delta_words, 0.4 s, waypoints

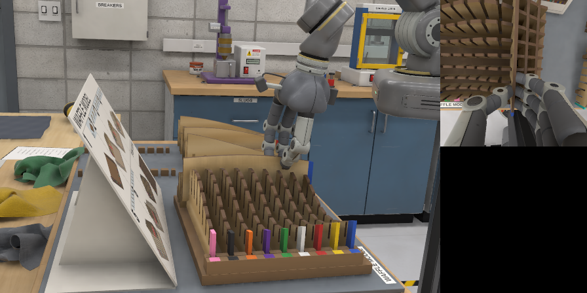R 144 286 981, -17 98 8, -19 -11 98, 0, tips 0 -11 174, 30 8 177, 0 9 178, -30 9 177. Base. Camera 428, 1 27 96, 100 -5 0

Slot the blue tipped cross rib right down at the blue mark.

R down 7 tipaway 0 open 1t500525486i500488495m500487493r500487494 B500500500
